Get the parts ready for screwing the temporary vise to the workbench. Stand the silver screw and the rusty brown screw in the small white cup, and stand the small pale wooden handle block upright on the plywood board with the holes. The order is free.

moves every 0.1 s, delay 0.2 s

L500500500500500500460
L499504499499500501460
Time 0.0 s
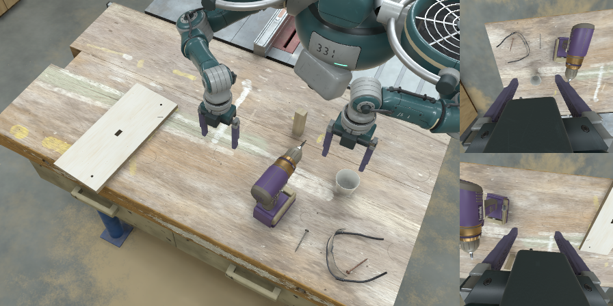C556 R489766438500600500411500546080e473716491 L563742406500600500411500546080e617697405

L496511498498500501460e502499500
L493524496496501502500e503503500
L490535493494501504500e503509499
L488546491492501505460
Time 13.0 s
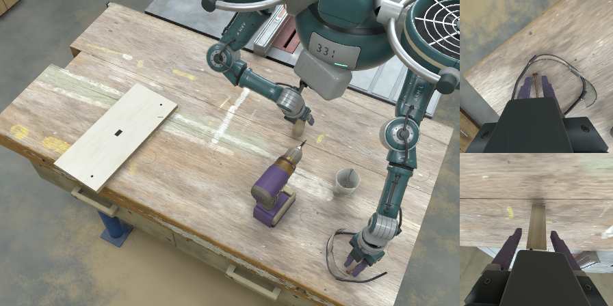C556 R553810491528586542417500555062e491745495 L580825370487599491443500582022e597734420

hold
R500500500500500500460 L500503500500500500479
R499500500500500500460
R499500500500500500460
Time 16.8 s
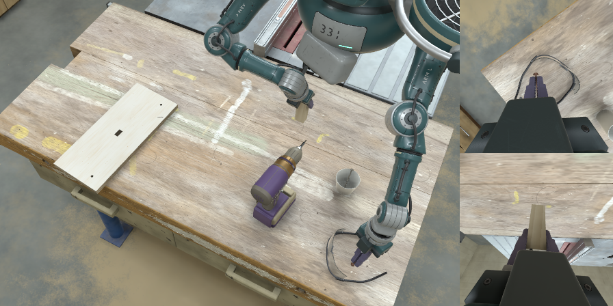C556 R554791491528586542417501555031e490729495 L580811370484598490443500582003e597719420

R494499500500504503500 L499500498e514501496
R487499501500509506500 L499500497499500500500e528501492
R481498501501512509500 L500499498498500500500e543499487
R479498502501514509500 L501497504497500500500e548494487
R478497502500514509500 L502496510496500500500e544492489
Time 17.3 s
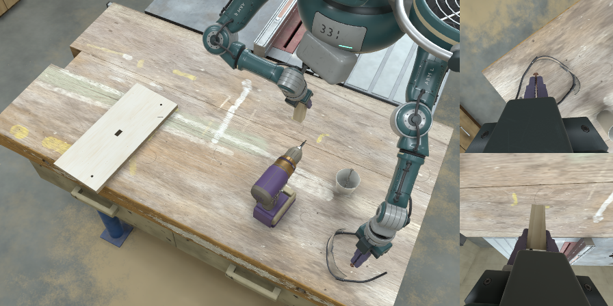C556 R552791491527587540419498559031e489728496 L580811369485598489444500583003e601720419

R476497503500515510500 L501494514496499500500e536489492
R473497504500518511500 L499492518493499500500
R469497505500521513500 L499490522491498500500
R465497507499524513500 L498488528488498502500
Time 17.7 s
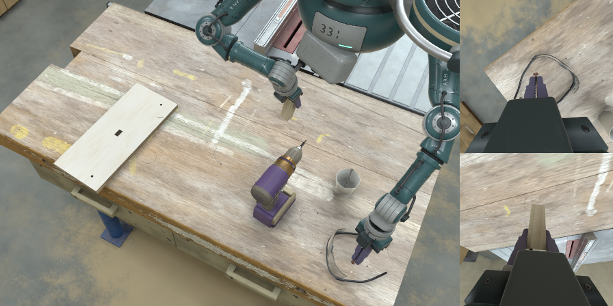C556 R543790492524590536432489573031e484725501 L581810372485598484443505582003e617717415

R461498508499526514500 L499485535486496504500
R456498508498529515500 L500481541484496507500
R452499507497532516500 L500479546483495511500
R449499506496534516500 L499479549483495515500
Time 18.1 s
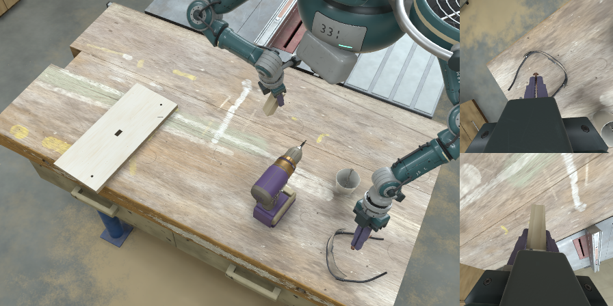C556 R531789494518594528459481589031e478719511 L581806381485594470441516579003e629714415

R448500506495536515500 L498482552484496519500
R448500505494537514500 L498484554484498521500
R448501506493537513500 L500488554484499524500
R448501506492537512500 L503492554485500527500
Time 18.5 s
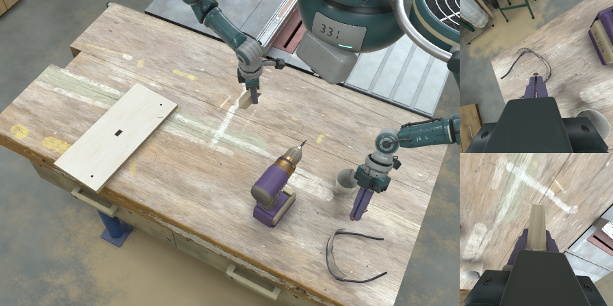C556 R512789496509598518505482598031e473707523 L581798399473582450433522571003e643718423

R448502506491537511500 L504496549488500528500
R447502506490537510500 L504498543491501526500e504517529
R446503506489538508500 L501499533494501521500
R447503507488538507500 L500499524496502516500
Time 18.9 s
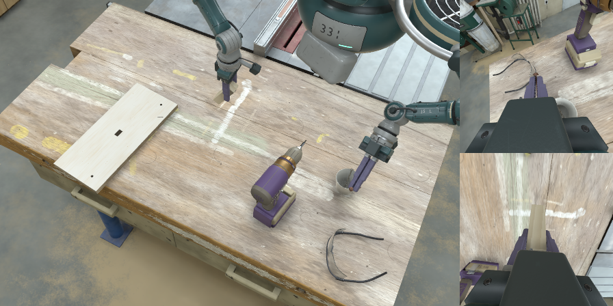C556 R493789498499600506552496585031e472695533 L581795418451559435427513567003e650725438

R448504507488537506500 L499500513498501509500
R448504507487537505500 L500500506
R448504507486537504500 L500500501500500501500
R449503507485537503500
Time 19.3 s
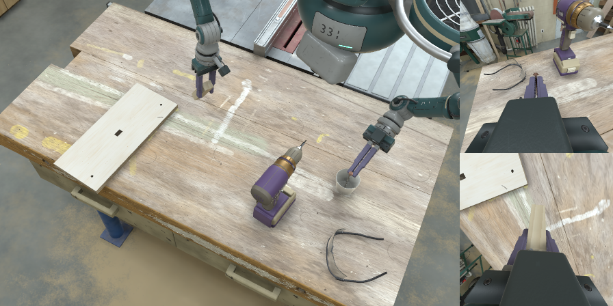C556 R473791500490599493586512550031e473687537 L581794429439542433427501568003e649729444

R448503507484536502500
R447503506483536501500
R447506505482536500500
R448508504481535499500
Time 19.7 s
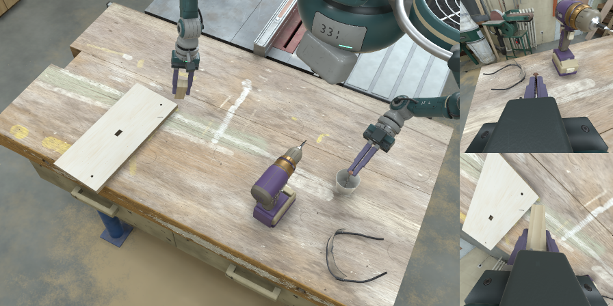C556 R454792502481596481598520502031e473685538 L581794429438542433427500568003e649730444

R452509504482532498500
R454508505483529498500
R461506504486524498500
R470505502489518498500
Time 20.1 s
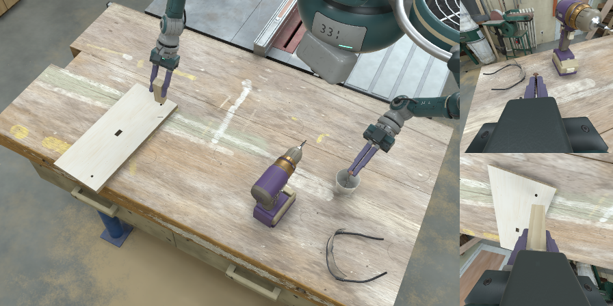C556 R435795504472591470589513455031e473691536 L581794429438542433427500568003e649730444

R482503500493511498500
R491502500
R497500500
hold
